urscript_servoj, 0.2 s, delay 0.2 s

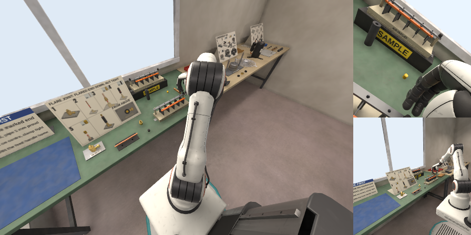R joints 53 28 86 27 57 -91, 558 -453 105, 4 0 -100, 100 -1 4, 28, tips 21 42 177, 34 91 178, 9 91 178, -14 57 93, -31 56 84. Torso joints 384. Base. Head -41 48. Camera 1 103 669, 50 -44 -75, -66 -76 0
servoj([0.9277, 0.4826, 1.4984, 0.4698, 0.9916, -1.5925])
rq_move(202)
set_thumb([0.021, 0.042, 0.177])
set_index([0.034, 0.091, 0.178])
set_middle([0.009, 0.091, 0.178])
set_ring([-0.014, 0.057, 0.093])
set_little([-0.031, 0.056, 0.084])
set_torso([0.384])
set_base([0.000, 0.000, 0.0000])
set_head([-0.7145, 0.8393])

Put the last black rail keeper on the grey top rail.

servoj([0.8985, 0.3271, 1.6616, 0.5225, 0.9305, -1.5955])
set_thumb([0.021, 0.041, 0.177])
set_ring([-0.015, 0.057, 0.093])
set_little([-0.030, 0.055, 0.085])
set_head([-0.7125, 0.8393])
